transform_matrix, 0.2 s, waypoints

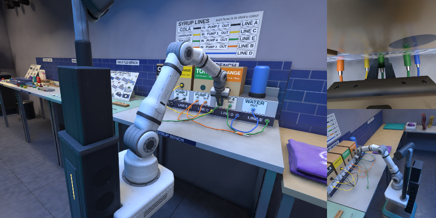R 728 -42 106, 49 7 -87, 15 -99 0, 14. Base. Camera -331 -458 348, 72 64 -27, 67 -74 4
matrix: 0.861 0.151 0.486 0.728 0.133 -0.988 0.072 -0.042 0.492 0.003 -0.871 0.106; gripper: 0.014
base: 0.000 0.000 0.000

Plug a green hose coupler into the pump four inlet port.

matrix: 0.859 0.154 0.488 0.725 0.134 -0.988 0.075 -0.043 0.493 0.001 -0.870 0.107; gripper: 0.000
